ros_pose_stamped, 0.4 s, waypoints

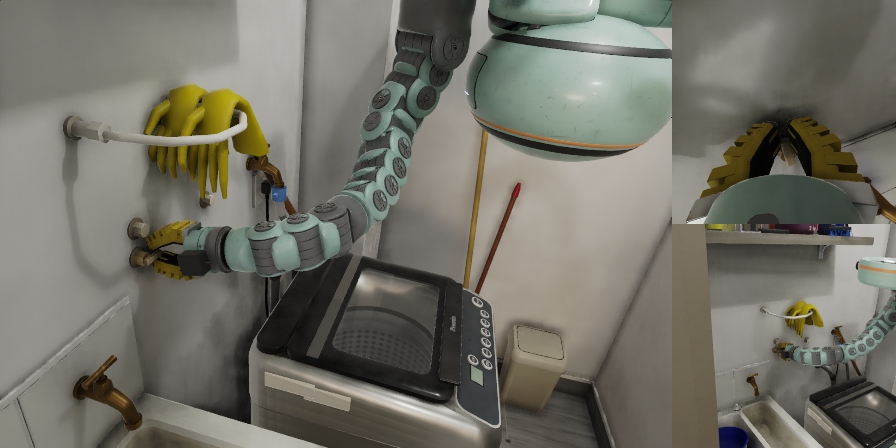R 578 386 1102, 97 1 -24, -24 7 -97, 9. Camera 188 894 1473, 20 -87 -46, -96 -26 8
pose: {position: {x: 0.5779, y: 0.3856, z: 1.1016}, orientation: {x: -0.538, y: 0.573, z: -0.416, w: 0.456}}
gripper: {position: 0.0094}

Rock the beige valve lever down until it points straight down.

pose: {position: {x: 0.5779, y: 0.3874, z: 1.0915}, orientation: {x: -0.456, y: 0.633, z: -0.317, w: 0.539}}
gripper: {position: 0.0066}
